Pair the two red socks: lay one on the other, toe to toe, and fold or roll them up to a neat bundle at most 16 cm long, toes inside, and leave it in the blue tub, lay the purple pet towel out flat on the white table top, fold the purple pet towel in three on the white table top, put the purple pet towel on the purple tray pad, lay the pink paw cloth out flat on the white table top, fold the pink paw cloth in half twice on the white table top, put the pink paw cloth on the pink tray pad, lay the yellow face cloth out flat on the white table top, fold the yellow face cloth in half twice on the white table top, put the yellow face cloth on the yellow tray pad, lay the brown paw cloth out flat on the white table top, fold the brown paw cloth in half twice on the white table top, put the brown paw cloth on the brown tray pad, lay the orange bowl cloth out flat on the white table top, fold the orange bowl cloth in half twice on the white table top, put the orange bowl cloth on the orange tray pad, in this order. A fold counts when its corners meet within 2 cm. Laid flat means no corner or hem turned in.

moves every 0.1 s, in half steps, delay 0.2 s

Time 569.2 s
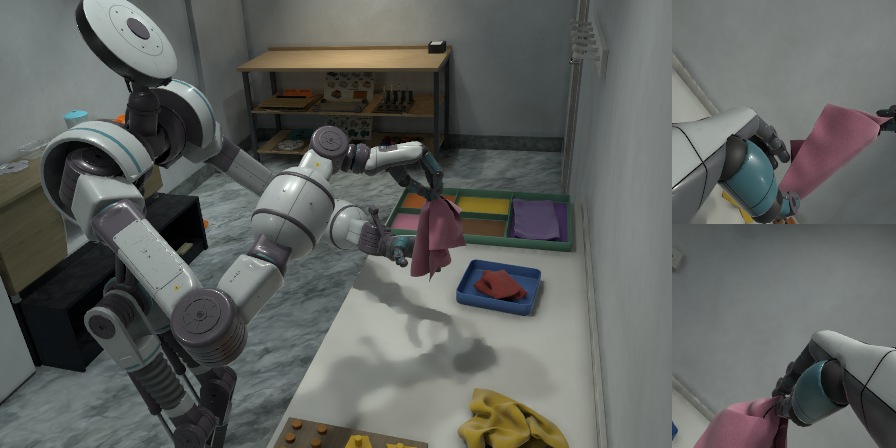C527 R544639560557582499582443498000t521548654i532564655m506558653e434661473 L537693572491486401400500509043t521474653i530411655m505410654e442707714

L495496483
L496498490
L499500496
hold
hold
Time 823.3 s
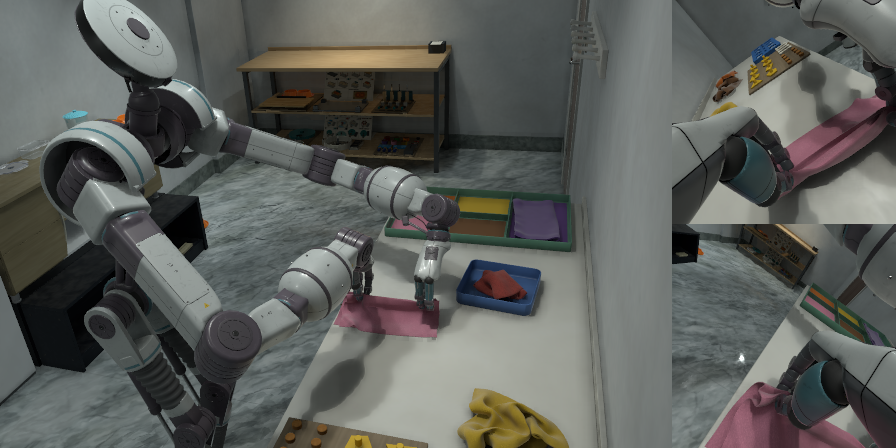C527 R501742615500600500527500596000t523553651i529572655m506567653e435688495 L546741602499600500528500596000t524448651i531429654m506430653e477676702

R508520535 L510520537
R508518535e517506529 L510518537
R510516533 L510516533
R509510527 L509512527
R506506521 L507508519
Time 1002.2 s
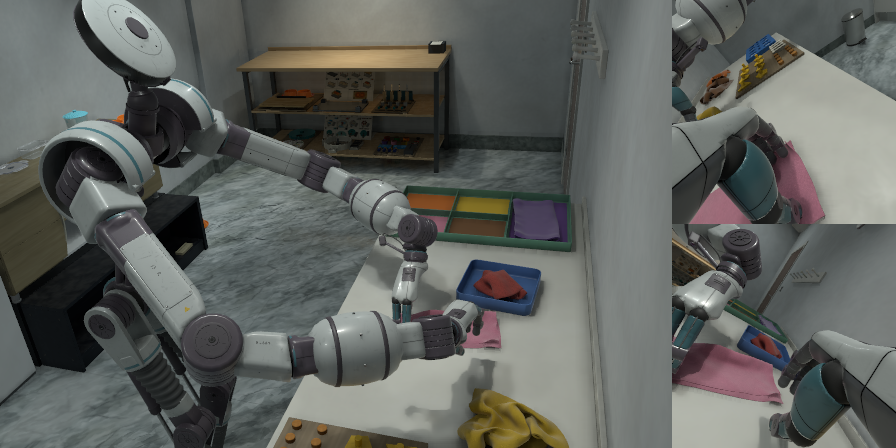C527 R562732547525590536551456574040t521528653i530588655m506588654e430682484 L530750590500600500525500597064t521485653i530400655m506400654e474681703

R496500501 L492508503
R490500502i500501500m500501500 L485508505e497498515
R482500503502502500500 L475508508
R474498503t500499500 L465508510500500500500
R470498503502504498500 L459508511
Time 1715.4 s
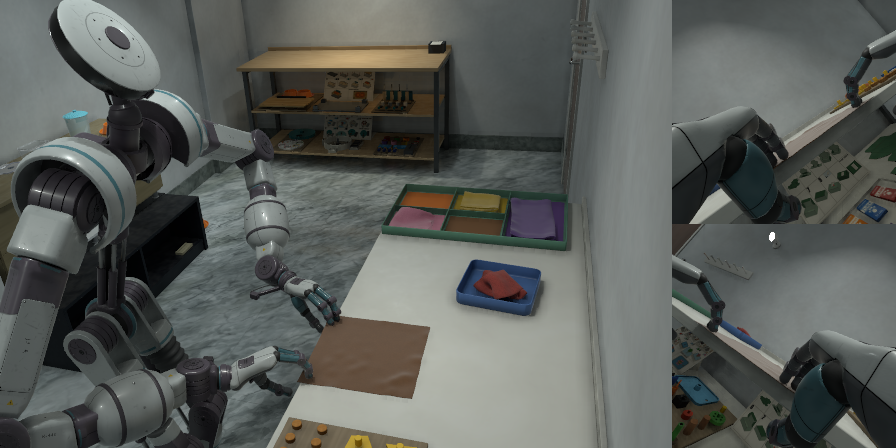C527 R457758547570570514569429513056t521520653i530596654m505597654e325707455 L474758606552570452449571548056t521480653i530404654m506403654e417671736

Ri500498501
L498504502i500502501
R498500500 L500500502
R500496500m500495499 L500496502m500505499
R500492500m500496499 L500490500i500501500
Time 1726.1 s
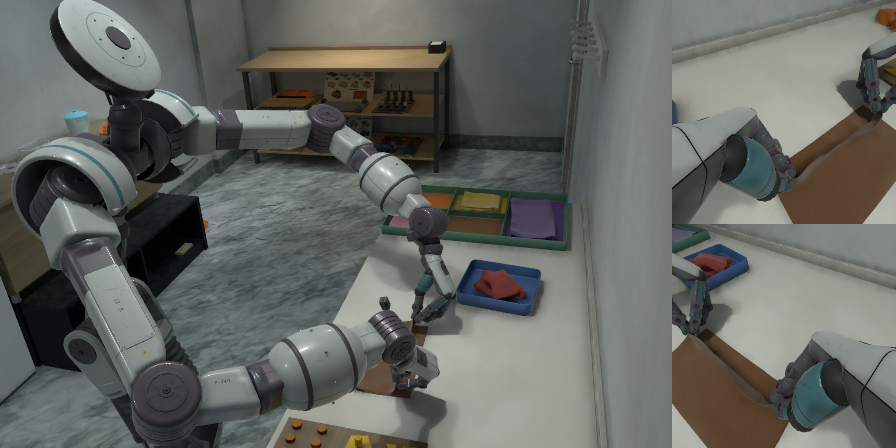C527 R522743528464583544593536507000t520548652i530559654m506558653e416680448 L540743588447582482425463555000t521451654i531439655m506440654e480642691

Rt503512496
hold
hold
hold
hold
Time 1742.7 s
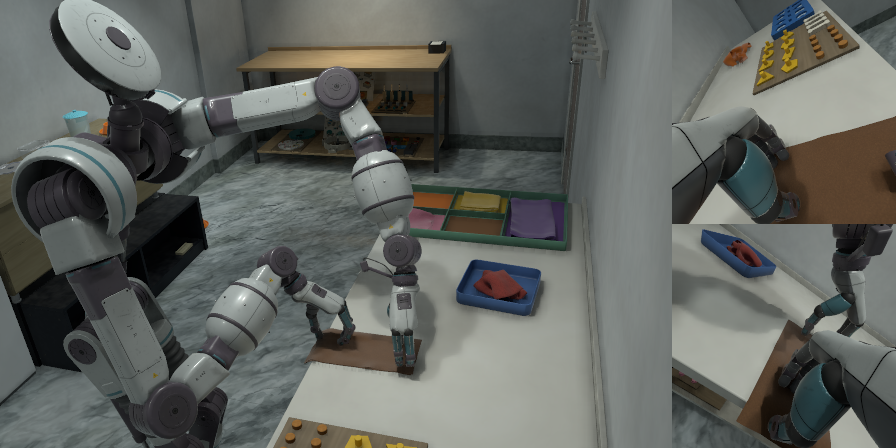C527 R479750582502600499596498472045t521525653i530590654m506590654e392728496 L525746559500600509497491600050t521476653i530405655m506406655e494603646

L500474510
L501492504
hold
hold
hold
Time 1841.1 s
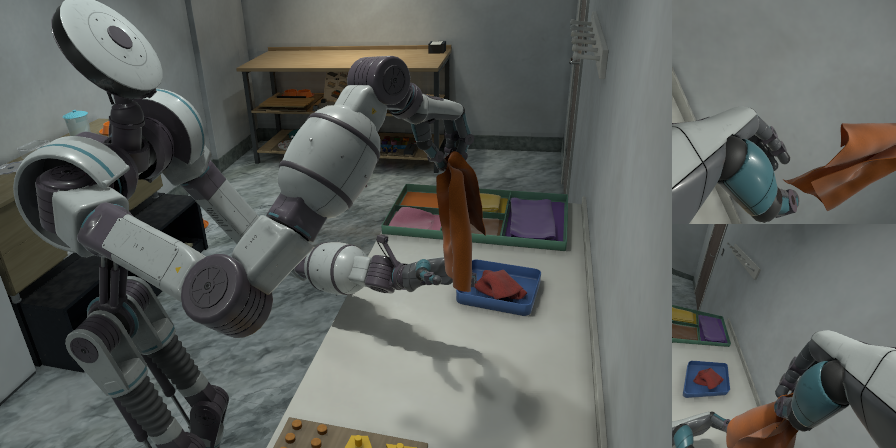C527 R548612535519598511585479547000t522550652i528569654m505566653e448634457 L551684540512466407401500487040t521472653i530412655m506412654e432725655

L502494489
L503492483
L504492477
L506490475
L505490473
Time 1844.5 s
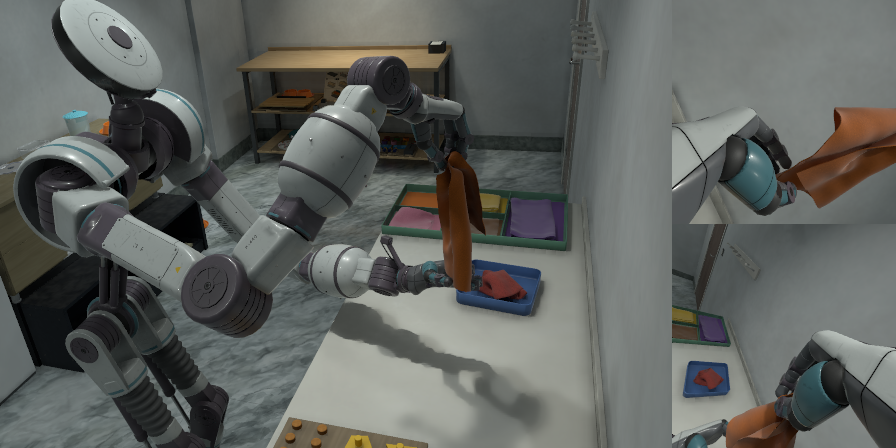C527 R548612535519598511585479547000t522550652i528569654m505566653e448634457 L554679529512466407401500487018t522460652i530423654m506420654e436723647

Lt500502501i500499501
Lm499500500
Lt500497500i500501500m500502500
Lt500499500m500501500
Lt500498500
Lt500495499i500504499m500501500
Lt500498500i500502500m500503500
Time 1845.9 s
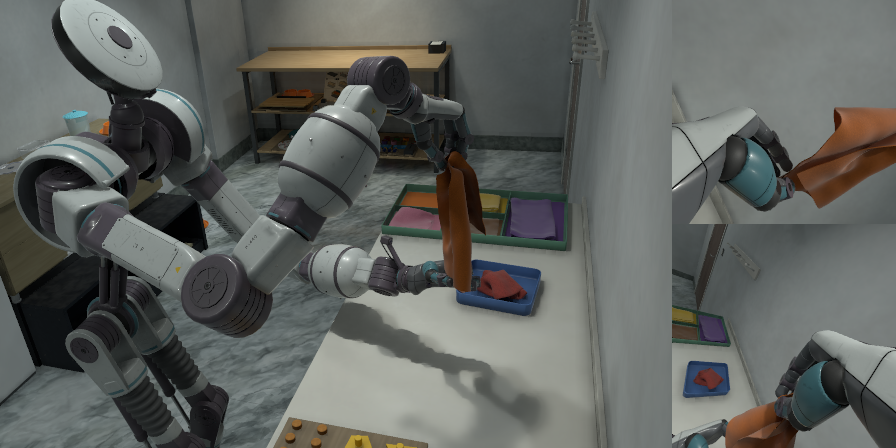C527 R548612535519598511585479547000t522550652i528569654m505566653e448634457 L554679529512466407401500487010t522456652i530426654m506426654e436723647

Lt501492498i500506498m500504499
Lt501488496i500508497m500505498
hold
hold
hold
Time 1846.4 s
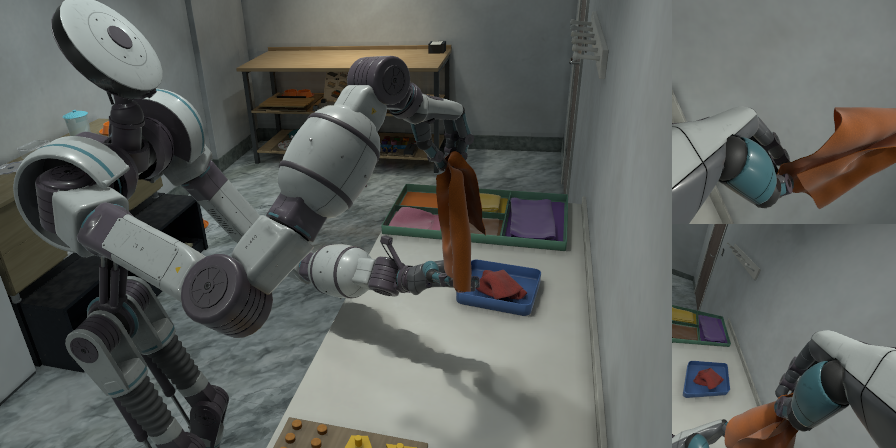C527 R548612535519598511585479547000t522550652i528569654m505566653e448634457 L554679529512466407401500487000t522450651i530431654m506430653e436723647

hold
hold
hold
hold
hold
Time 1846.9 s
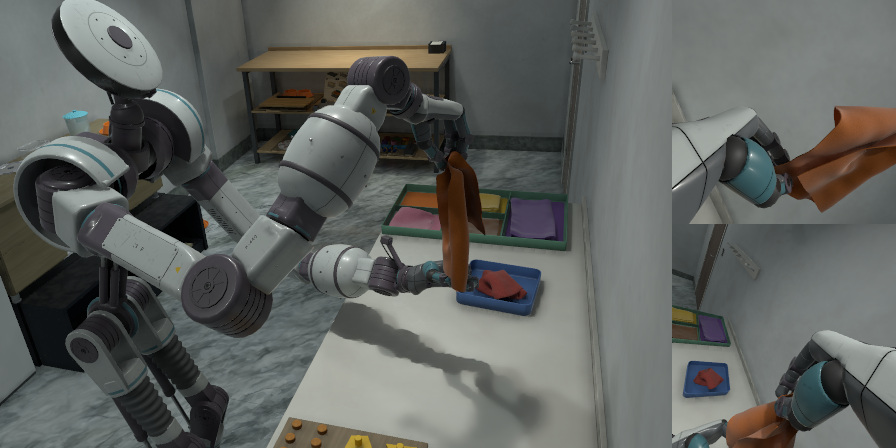C527 R548612535519598511585479547000t522550652i528569654m505566653e448634457 L554679529512466407401500487000t521449651i530431654m506432653e436723647

hold
hold
hold
hold
hold
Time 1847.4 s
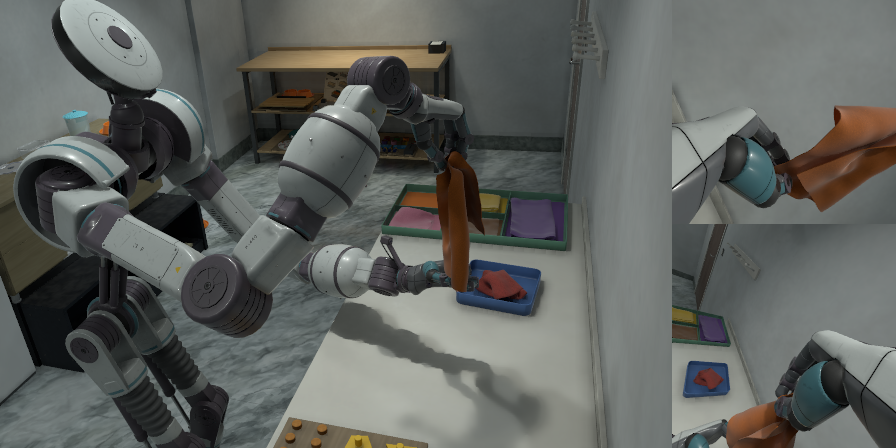C527 R548612535519598511585479547000t522550652i528569654m505566653e448634457 L554679529512466407401500487000t521449651i530431654m506432653e436723647

hold
hold
hold
hold
hold
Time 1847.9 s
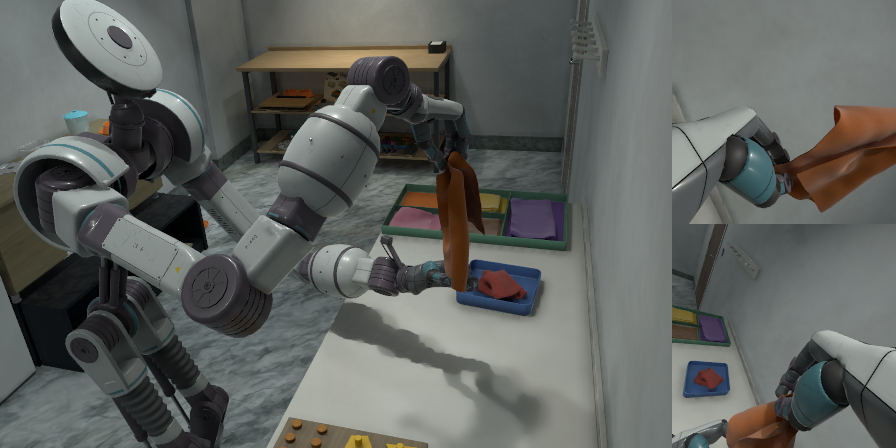C527 R548612535519598511585479547000t522550652i528569654m505566653e448634457 L554679529512466407401500487000t521449651i530431654m506432653e436723647

hold
hold
hold
Lt502495499
hold
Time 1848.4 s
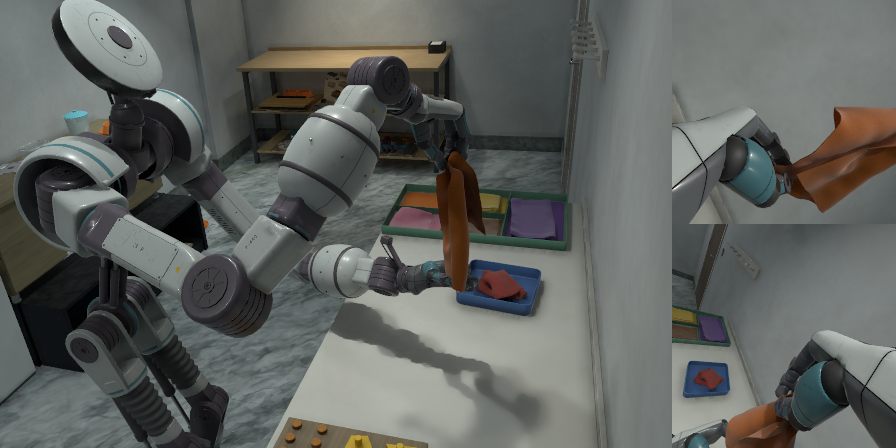C527 R548612535519598511585479547000t522550652i528569654m505566653e448634457 L554679529512466407401500487000t520449651i530431654m506432653e436723647

hold
Lt502495499m500501500
hold
Li499506498
Lt502494498
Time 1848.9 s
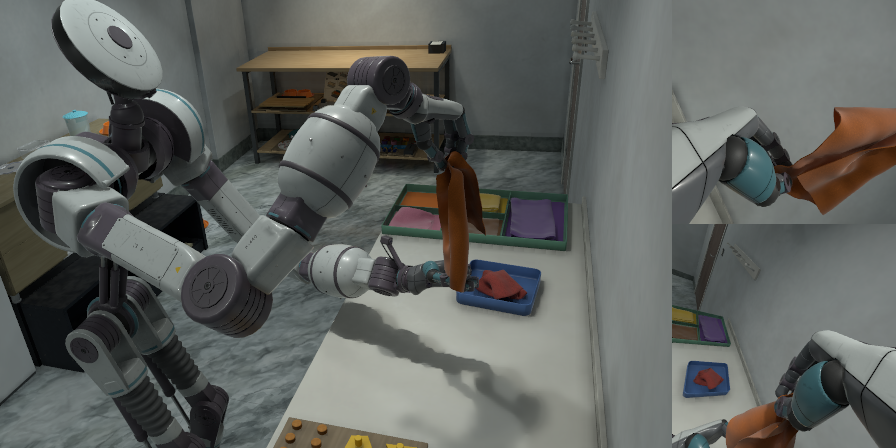C527 R548612535519598511585479547000t522550652i528569654m505566653e448634457 L554679529512466407401500487000t520448651i530431654m506432653e436723647

hold
hold
hold
hold
hold
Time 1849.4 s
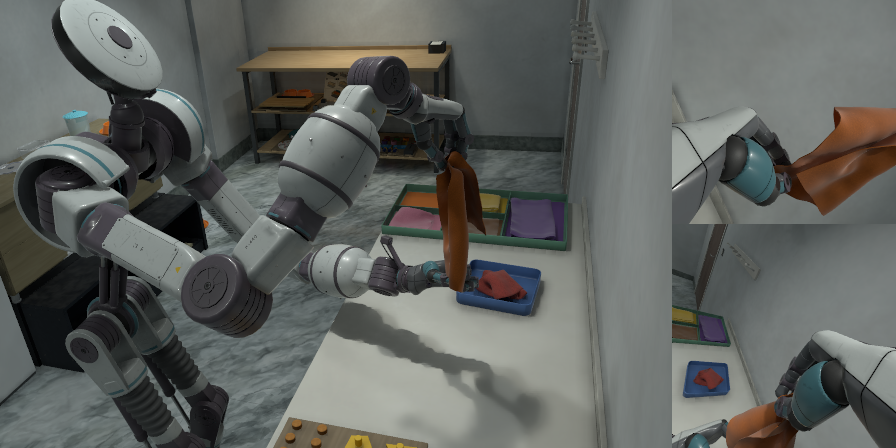C527 R548612535519598511585479547000t522550652i528569654m505566653e448634457 L554679529512466407401500487000t520448651i529431654m506432653e436723647

hold
hold
hold
hold
R500504486502500502500 L501496504506502499500
R497510472507502503500 L501494508512502498500
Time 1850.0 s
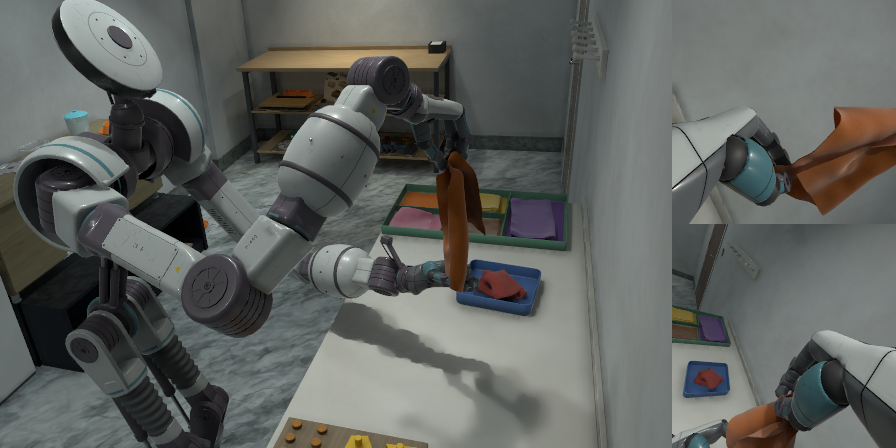C527 R548612535519598511585479547000t522550652i528569654m505566653e448634457 L554679529512466407401500487000t520448651i529431654m506432653e436723647

R494516454511504502500 L504492511520502497500
R492520444515506504500 L502492512528502497500
R493522436517506503500 L505486515532504496500
R493526436517506505500 L505484517534504496500
R493532438517506505500 L505486519536504496500
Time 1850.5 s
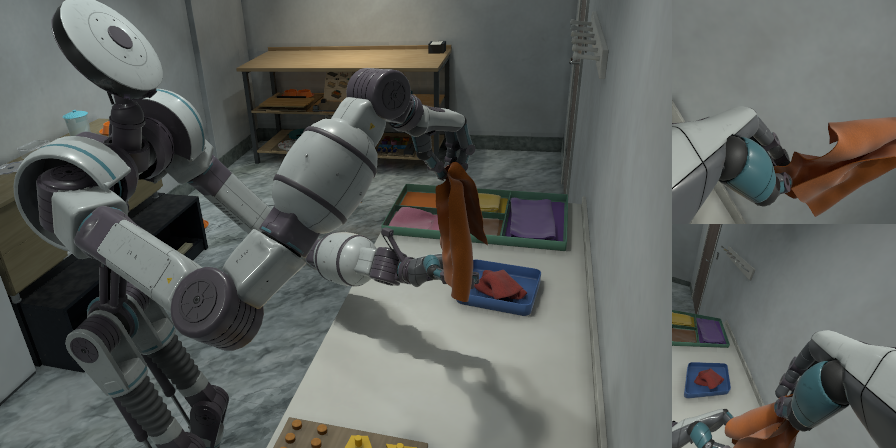C527 R547615525517597518587477542000t522550652i528569654m505566653e441640451 L554678531510481402401504489000t520448651i529431654m506432653e449711665

R496530440519506505500 L505484517536504496500
R496532444519506503500 L505484515536506496500
R497532448517506503500 L502482512536506496500
R496532452517508505500 L502480512536504498500
R497532458517506505500e464526482 L502480512538504497500
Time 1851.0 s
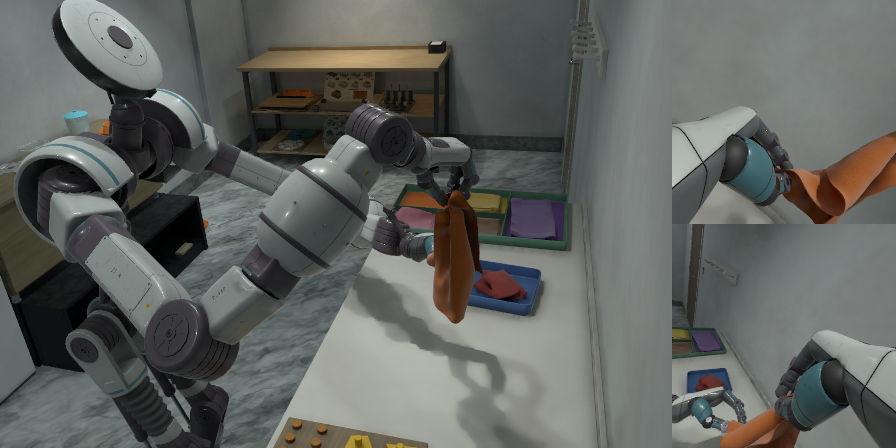C527 R545623510515593533590474534000t522550652i528569654m505566653e431650444 L555675535507510401401510494000t520448651i529431654m506432653e468680686

R497536462517506505500 L502478512538504495500
R498536464517506503500 L502476510538506495500
R498540468517506503500 L501478508536506498500
R500536467515506504500 L503472506536504498500
R501538469515506504500 L501474504538504495500
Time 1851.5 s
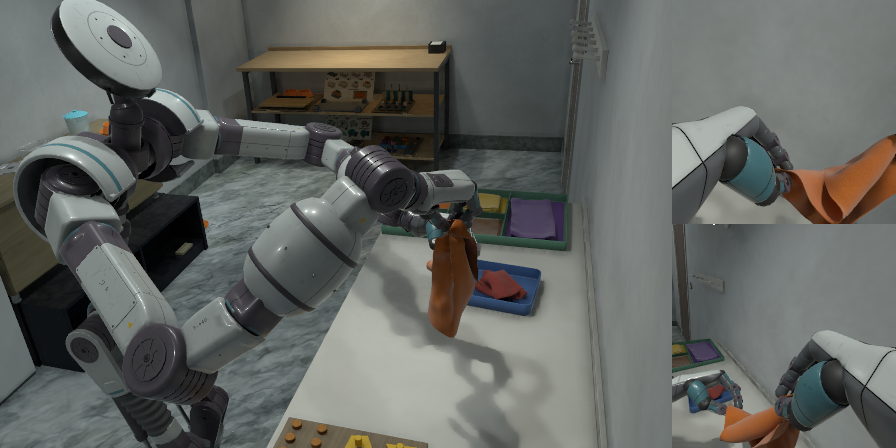C527 R544632500513587547593473524000t522550652i528569654m505566653e423657441 L555672538505540409401514501000t520448651i529431654m506432653e480644692

R499538470515506504500 L501472504538504495500
R497542472515506504500 L499470504536504498500
R499540474517506503500 L498468502536504498500e511364468
R500544478517506503500 L498470502538504495500
R501546480515506504500 L498472502538504495500
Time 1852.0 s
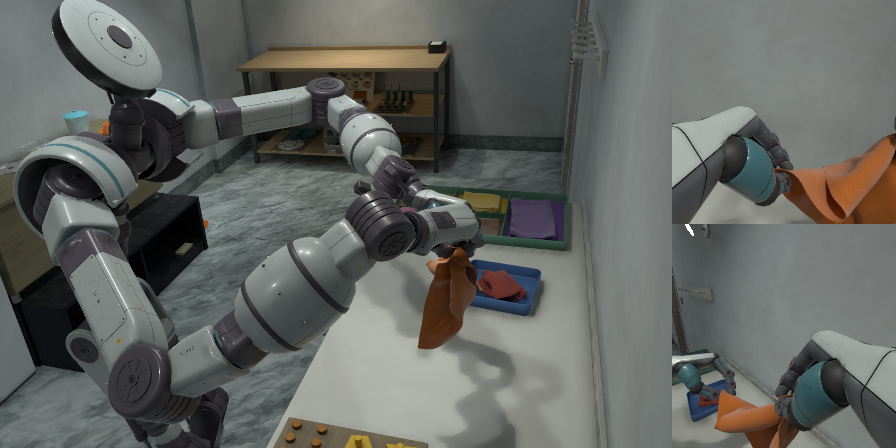C527 R544641493514581558595473515000t522550652i528569654m505566653e416665440 L555666540504566425402516508000t520448651i529431654m506432653e485611687

R499548484515506504500 L498472502536504498500e498384452
R500550490517506503500 L498470500536504498500
R499554494519506505500e474534504 L500472500536502496500
R500554498519508505500 L500472498536502496500
R500560502521508504500 L498476498534504496500e488420443
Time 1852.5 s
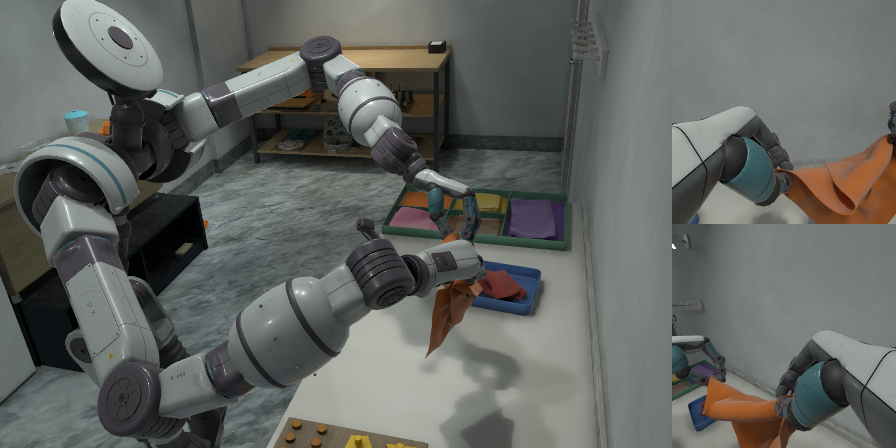C527 R544652489514573567596474507000t522550652i528569654m505566653e411673440 L555660542504584446402515516000t520448651i529431654m506432653e485588679

R501570508523508506500 L496480499534504498500
R502572510525508506500 L500478498534502496500
R502568514523510504500 L499474494534502496500
R501572516523508504500 L497478494532504496500
R501566516521508504500 L497480496528504497500e489460449
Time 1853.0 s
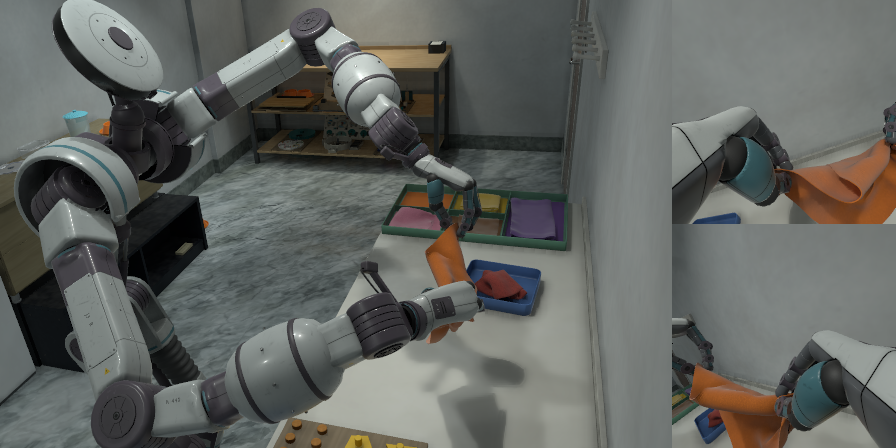C527 R545670491516557581598479495000t521550652i528569654m505566653e403687445 L555654543507597476404513523000t520448651i529431654m506432653e482567662

R503556516517506505500 L498486498522502498500
R504538511511504504500 L500488498518500499500
R501528508507502503500
R503508504502502500500 L502498500504500499500
hold
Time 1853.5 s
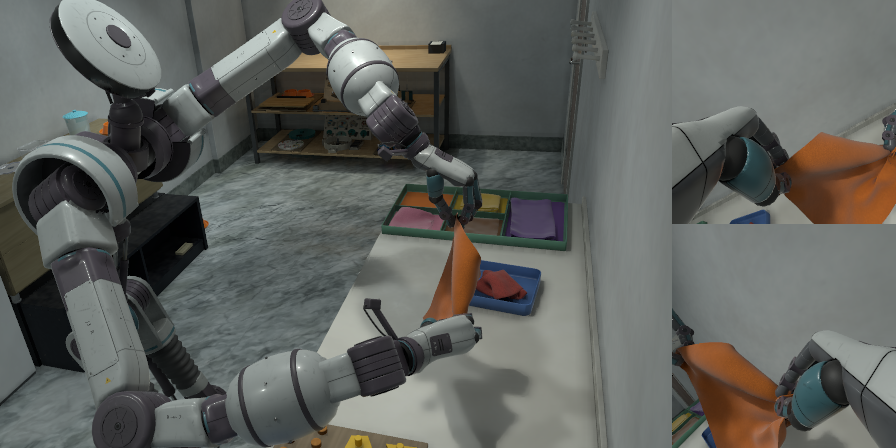C527 R545684495519545587598485487000t521550652i528569654m505566653e399695451 L554650543508600497404508527000t520448651i529431654m506432653e480561653

hold
hold
hold
L500502498
hold
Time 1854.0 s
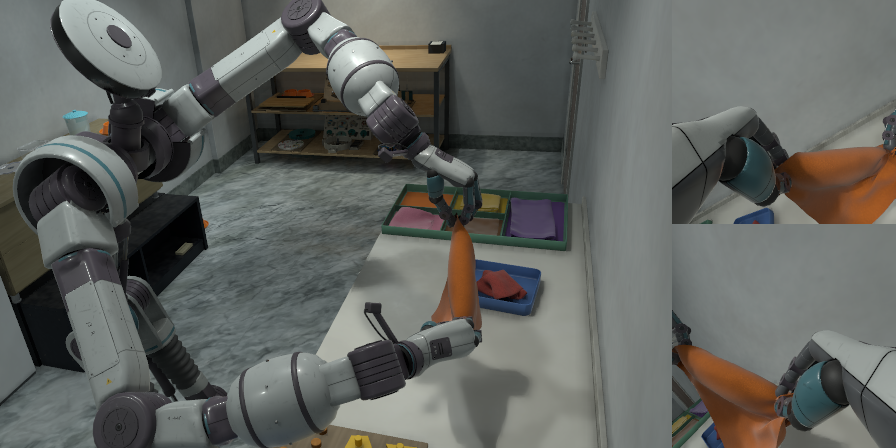C527 R545684495520544587598484486000t521550652i528569654m505566653e399695451 L555650543508600498404509527000t520448651i529431654m506432653e480560652

hold
hold
hold
hold
hold
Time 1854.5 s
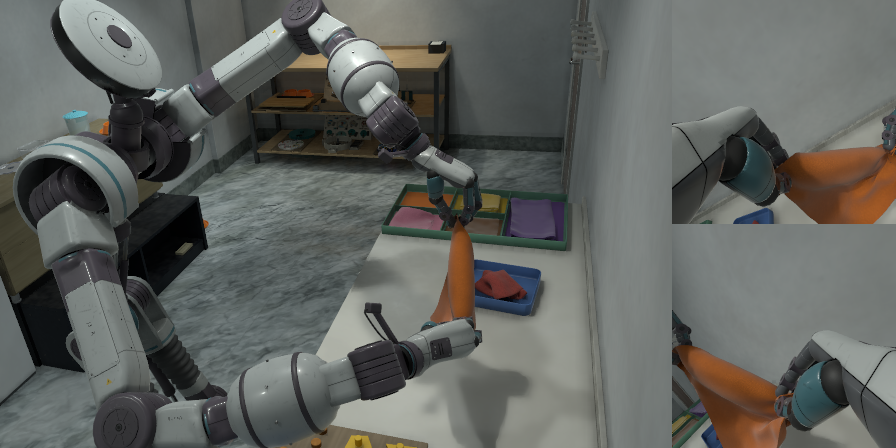C527 R545684495520544587598484486000t521550652i528569654m505566653e399695451 L555650543508600498404509527000t520448651i529431654m506432653e480560652

hold
hold
hold
hold
hold
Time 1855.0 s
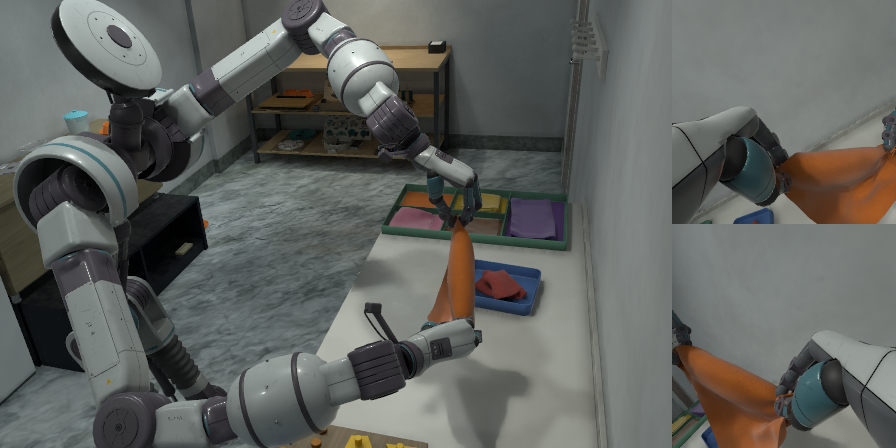C527 R545684495520544587598484486000t521550652i528569654m505566653e399695451 L555650543508600498404509527000t520448651i529431654m506432653e480560652

hold
hold
hold
hold
hold
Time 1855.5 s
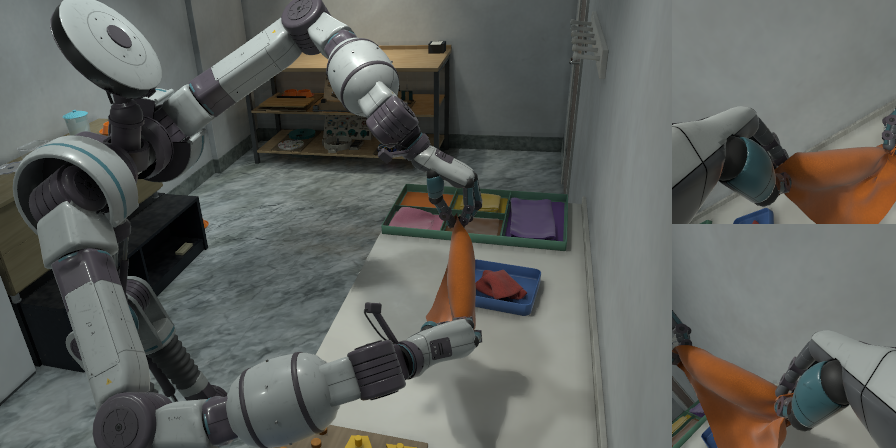C527 R545684495520544587598484486000t521550652i528569654m505566653e399695451 L555650543508600498404509527000t520448651i529431654m506432653e480560652

hold
hold
hold
hold
Rt503522492i501484494m501496498
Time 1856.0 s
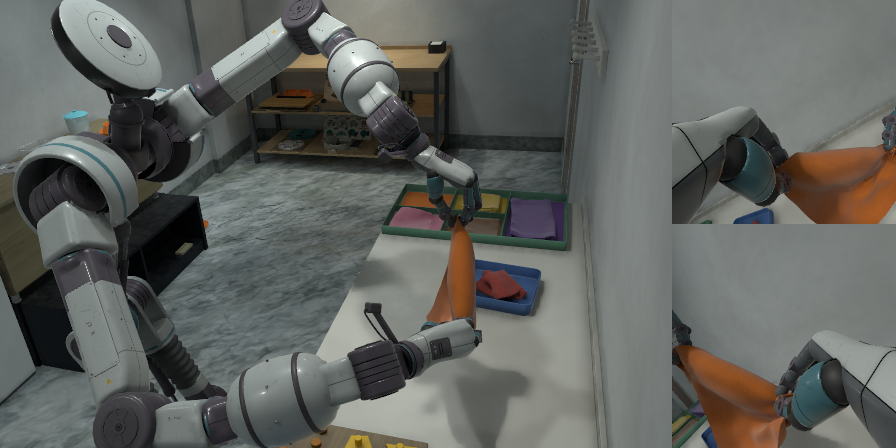C527 R545684495520544587598484486000t521550652i528569654m505566653e399695451 L555650543508600498404509527000t520448651i529431654m506432653e480560652

Rt501509498i501493498m501500500
Rt500494501i501503500m500507501
Rt499491501i500505500m500508501
Rt499490501i500506500m500508501
Ri500504501m500504501
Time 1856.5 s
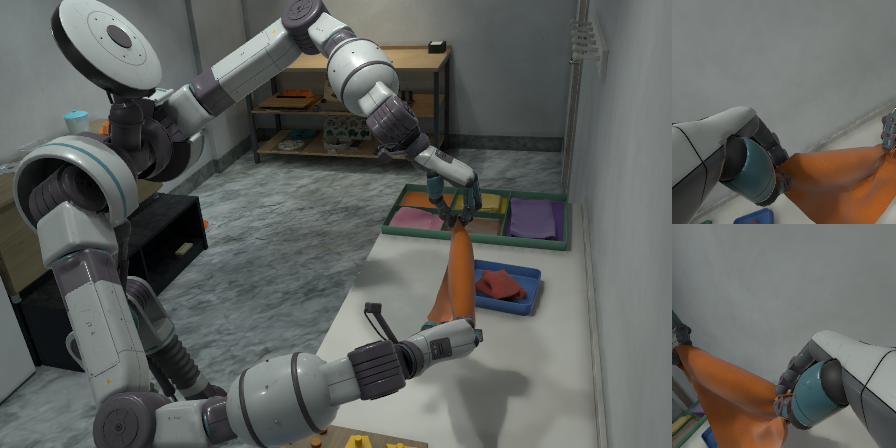C527 R545684495520544587598484486005t522546653i530571654m506572654e399695451 L555650543508600498404509527000t520448651i529431654m506432653e480560652

Rt500498500m500501500
hold
Rt501496500i500504500m500504500
R500502500
Rt500496500
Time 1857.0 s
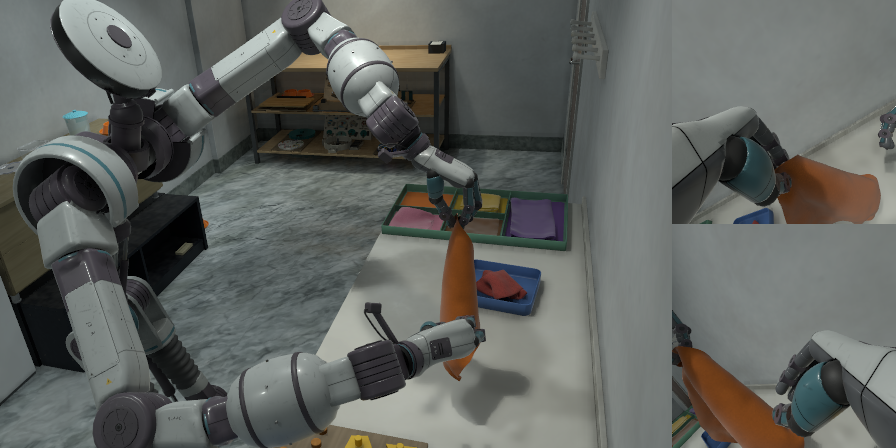C527 R545684495520544587598484486016t521540653i530576655m506576654e399695451 L555650543508600498404509527000t520448651i529431654m506432653e480560652

hold
hold
hold
R500498498502500500500t500496500i500504500m500504500 L502500500500498502500
R499496494504502501500t500499500i500501500m500501500 L502498500499496504500
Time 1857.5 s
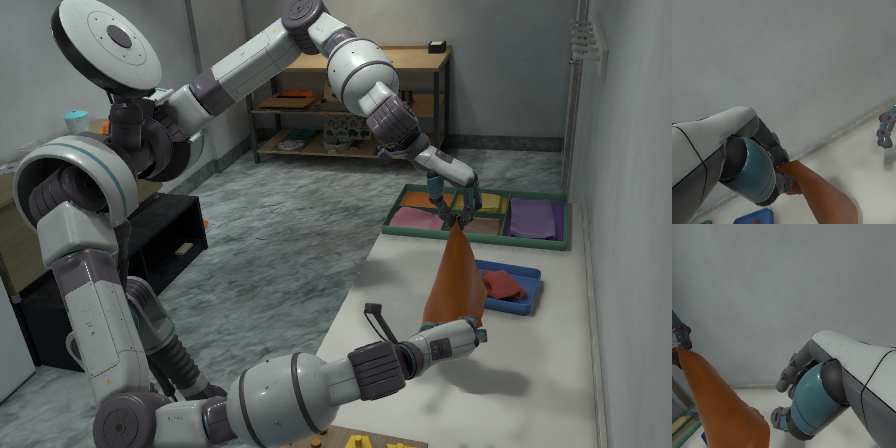C527 R545684495520544587598484486023t521536653i530580655m506580655e399695451 L555650543508600498404509527000t520448651i529431654m506432653e480560652

R495494485509502503500t500497500i500503500m500503500 L502498500498490511500
R492490475513504504500t500499500i500501500m500501500 L502496500496486515500
R491494473513504504500t500496500i500504500m500504500 L504496497497482519500
R494502479511504502500t500499500i500501500m500501500 L504496499498478523500
R495510485510504500500t500497500i500503500m500503500 L504498499498478525500
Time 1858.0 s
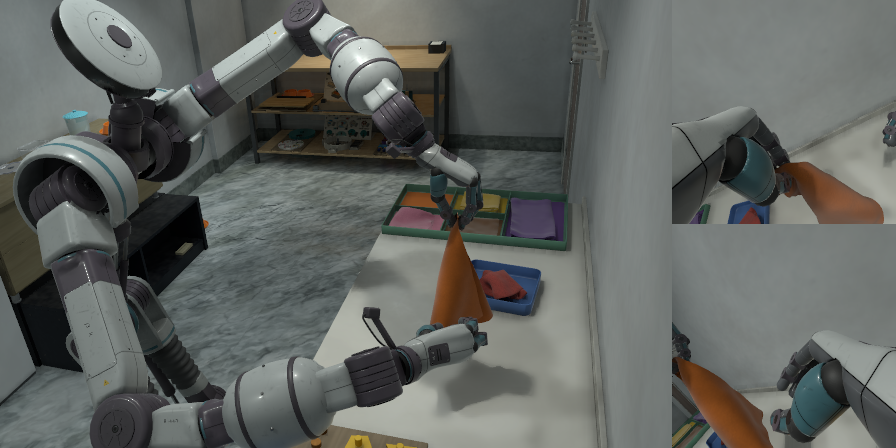C527 R544682491521539590598487483029t521533653i530583655m506583655e398696451 L555650543500600496402501519000t520448651i529431654m506432653e481561651

R494516489511504502500t500499500i500501500m500501500 L504498499498478525500e507510481
R494520489509504503500t500496500i500504500m500503500 L504498501498478523500
R494520491509504503500t500499500i500501500m500501500 L504496501498476523500
R493522493509502503500t500498500i500502500m500502500 L504496499498478523500
R493524495511502502500t501500500i500499500m500501500 L502498500498478523500
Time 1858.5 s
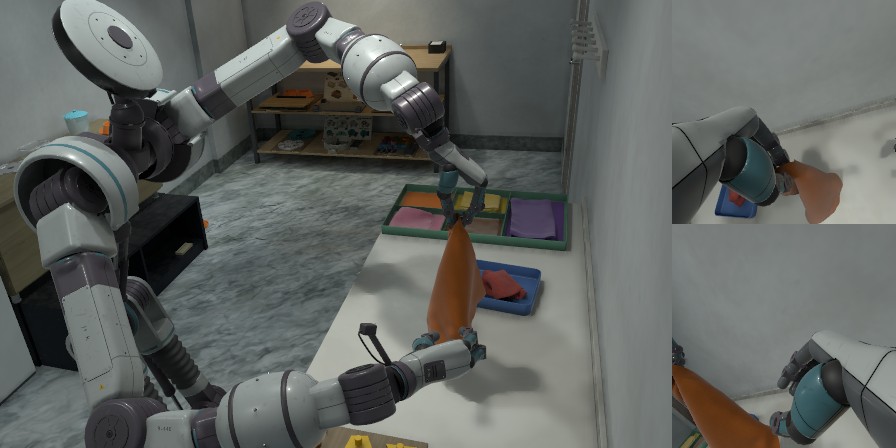C527 R543685488524530592597491478037t521529653i530587655m506587655e394699452 L555649543478597491403478497000t520448651i529431654m506432653e483566646

R495526497511504502500m500500499 L504502501498478523500
R496524501509504503500t500501500m500499500 L504500501498478523500
R497524505509504503500t500503500i500498500m500499500e487512508 L504500501496478525500e508516478
R497522507508502501500t500501500m500500501 L502498502496478523500
R495524509508502501500 L502498502498478523500
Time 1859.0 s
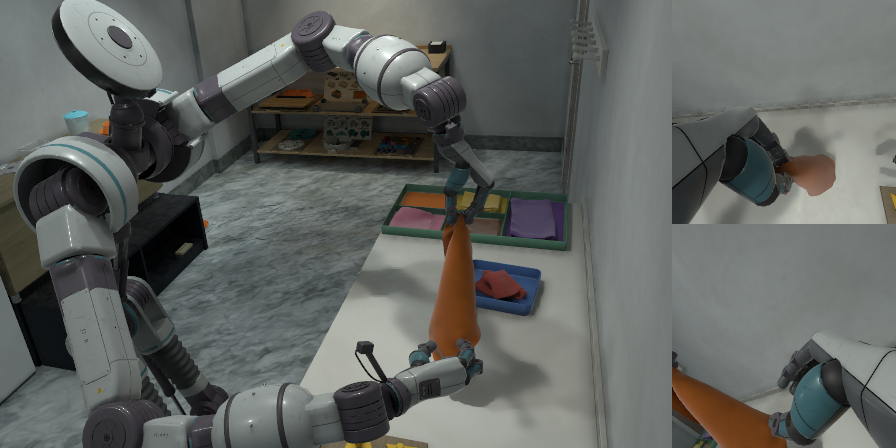C527 R542692487526523594597495474036t521530653i530586655m506587654e391704455 L555648543461590482412457479000t520448651i529431654m506432653e486571641

R496528513511504502500t500505499i500495499m500498499 L503502504498478523500
R500528514509504503500t500501500i500499500m500497500 L505502503498478523500
R501526516509502503500t500504499i500497499m500498499 L504500501498480521500
R500522514506502501500t500498500i500501500m500500501 L502500500499484516500
R500518510504502501500t500499500i500499500m500499500 L502500500500488512500
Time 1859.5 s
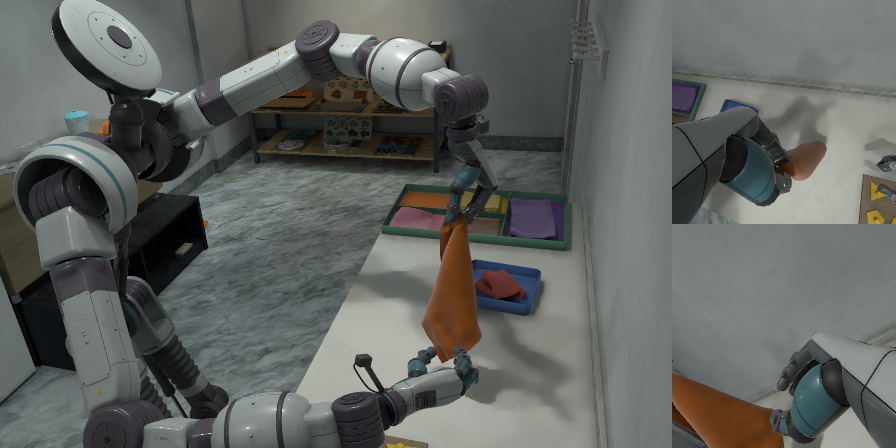C527 R541698490528516595596499472030t522533653i530582654m506585654e389708459 L555648543448580470428440464000t520448651i529431654m506432653e488576637

R501506506t500504500i500497500m500498500 L500500500499494508500
R500502502502500500500t501511498i500493498m500495498
Rt500499501i500502500m500499500
hold
Rm500502501
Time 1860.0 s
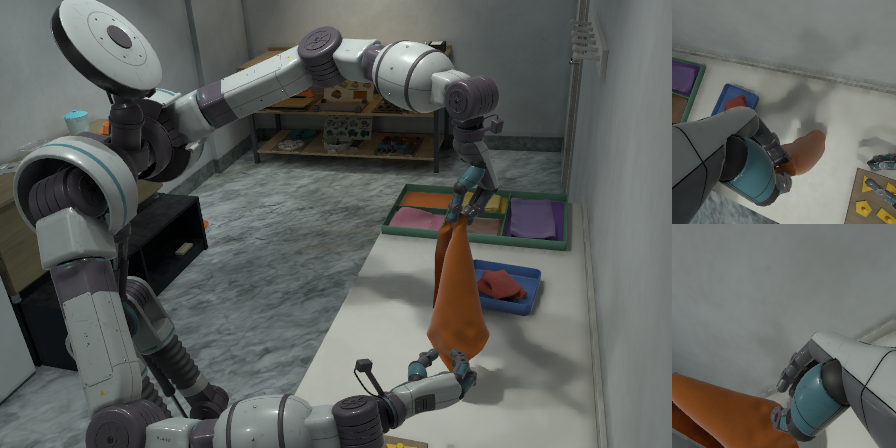C527 R541700492529514595596500471020t522539652i530578653m506581654e388710461 L555648543445577467434436461000t520448651i529431654m506432653e489578636

hold
hold
hold
hold
hold
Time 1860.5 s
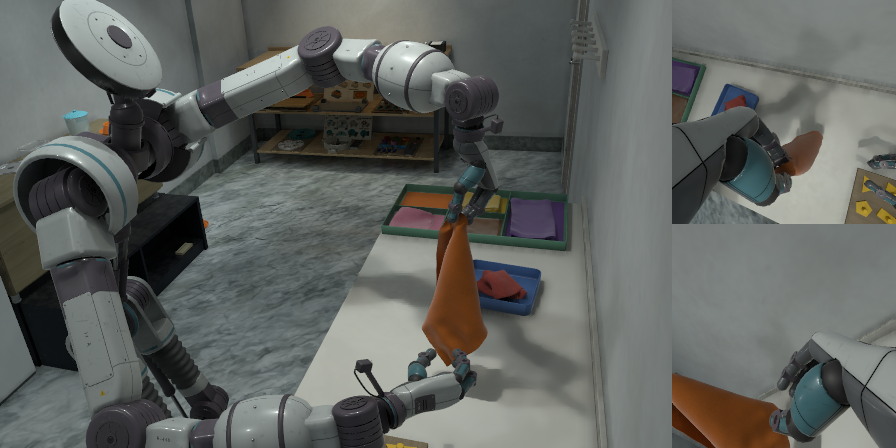C527 R541700492529514595596500471031t521532654i530583654m506583654e388710461 L555648543445577467434436461000t520448651i529431654m506432653e489578636

hold
hold
hold
hold
hold
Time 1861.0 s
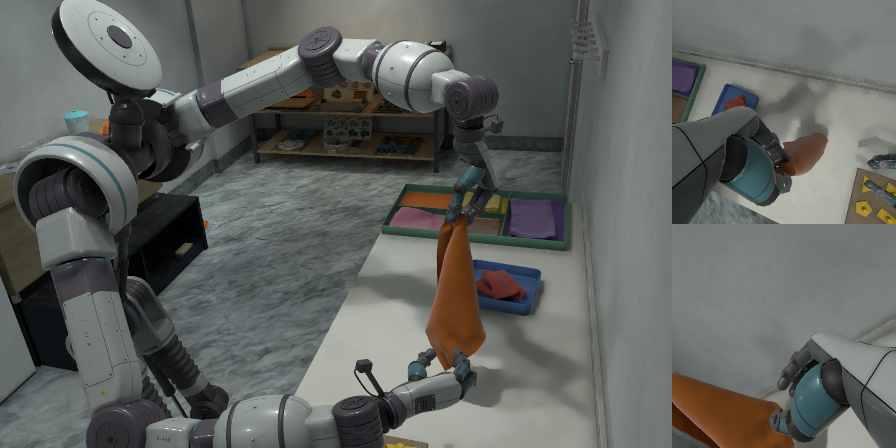C527 R541700492529514595596500471031t521532654i530583654m506583654e388710461 L555648543445577467434436461000t520448651i529431654m506432653e489578636

hold
hold
hold
hold
hold
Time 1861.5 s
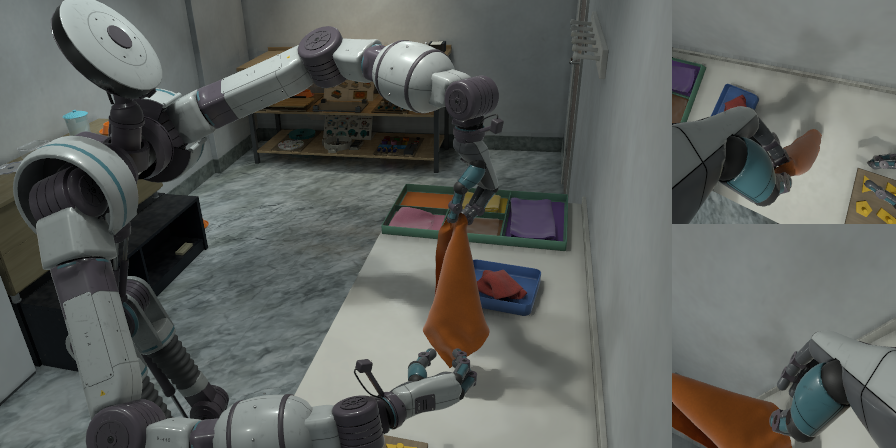C527 R541700492529514595596500471031t521532654i530583654m506583654e388710461 L555648543445577467434436461000t520448651i529431654m506432653e489578636

hold
hold
hold
hold
hold
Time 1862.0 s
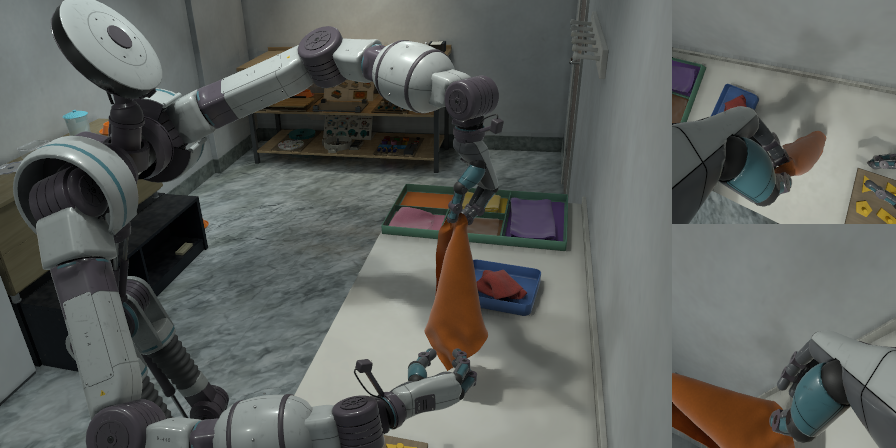C527 R541700492529514595596500471031t521532654i530583654m506583654e388710461 L555648543445577467434436461000t520448651i529431654m506432653e489578636

hold
hold
hold
hold
hold
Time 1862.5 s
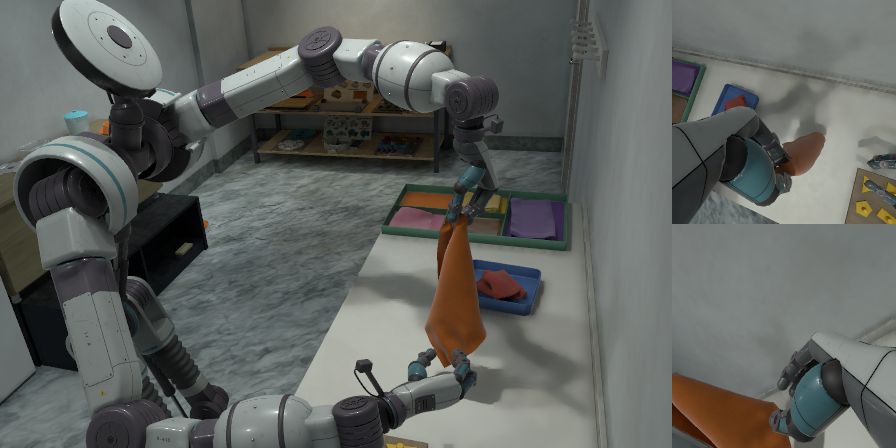C527 R541700492529514595596500471031t521532654i530583654m506583654e388710461 L555648543445577467434436461000t520448651i529431654m506432653e489578636

hold
hold
hold
hold
hold
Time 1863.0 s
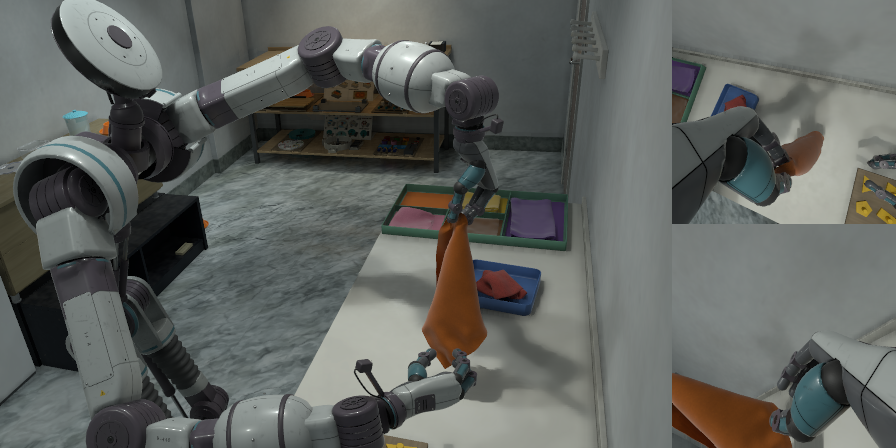C527 R541700492529514595596500471031t521532654i530583654m506583654e388710461 L555648543445577467434436461000t520448651i529431654m506432653e489578636

hold
hold
hold
hold
hold
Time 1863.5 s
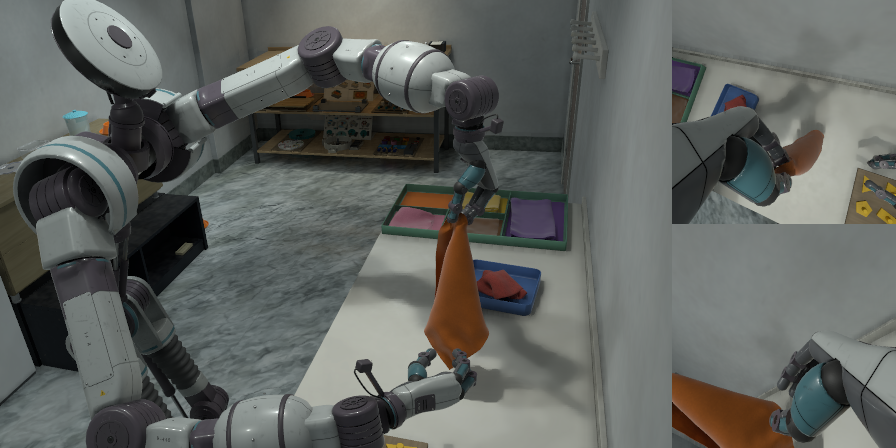C527 R541700492529514595596500471031t521532654i530583654m506583654e388710461 L555648543445577467434436461000t520448651i529431654m506432653e489578636

hold
hold
hold
hold
hold
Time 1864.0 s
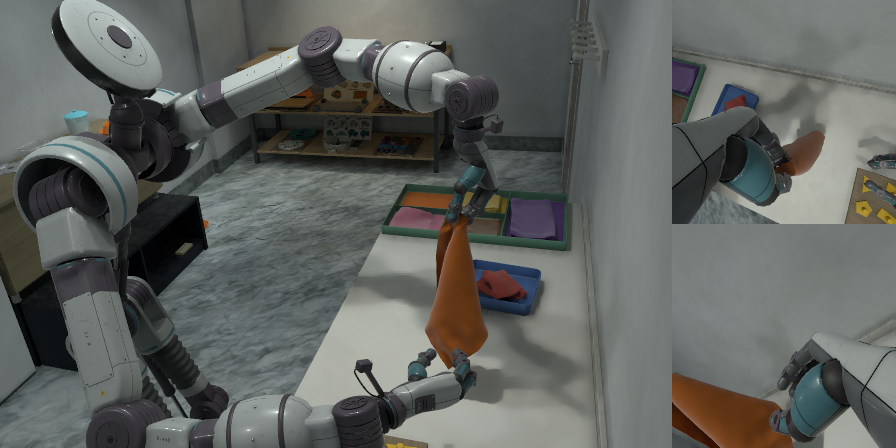C527 R541700492529514595596500471031t521532654i530583654m506583654e388710461 L555648543445577467434436461000t520448651i529431654m506432653e489578636

hold
hold
hold
hold
hold
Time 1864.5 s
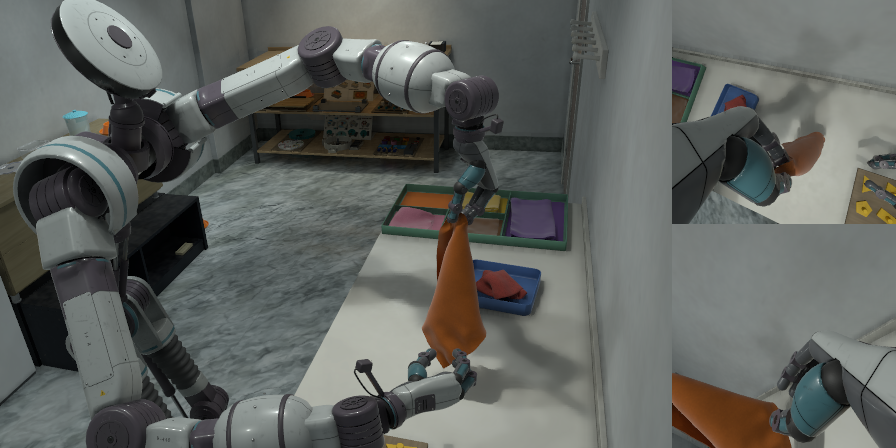C527 R541700492529514595596500471031t521532654i530583654m506583654e388710461 L555648543445577467434436461000t520448651i529431654m506432653e489578636

L500498500499504494500
L498498500498508488500
L496496501497512482500
L496496503498514478500e489472528
L498494502498518474500
L498494500495518470500
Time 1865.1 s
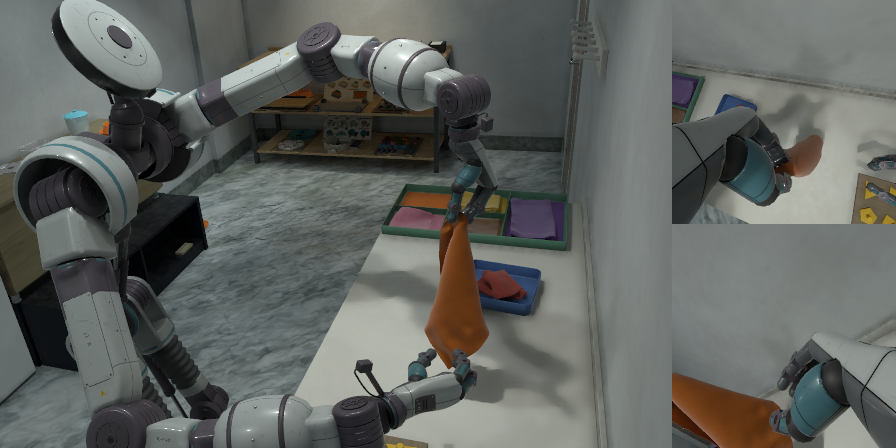C527 R541700492529514595596500471031t521532654i530583654m506583654e388710461 L555648543452582470424444467000t520448651i529431654m506432653e488574640

L496492499495520470500
L494494501495520470500
L494496503495520470500e484474535
L496494503495518470500
R500498500 L496492501495518470500
